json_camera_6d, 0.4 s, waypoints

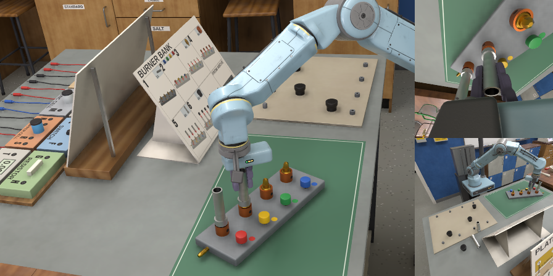R 68 103 1265, 11 85 52, 97 -21 14, 20. Base. Camera 860, -11 -85 -52
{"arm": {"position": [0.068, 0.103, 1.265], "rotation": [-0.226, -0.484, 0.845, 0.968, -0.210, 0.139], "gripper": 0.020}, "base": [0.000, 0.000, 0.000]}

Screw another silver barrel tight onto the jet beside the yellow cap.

{"arm": {"position": [0.068, 0.102, 1.267], "rotation": [0.090, -0.526, 0.846, 0.990, -0.046, -0.134], "gripper": 0.010}, "base": [0.000, 0.000, 0.000]}
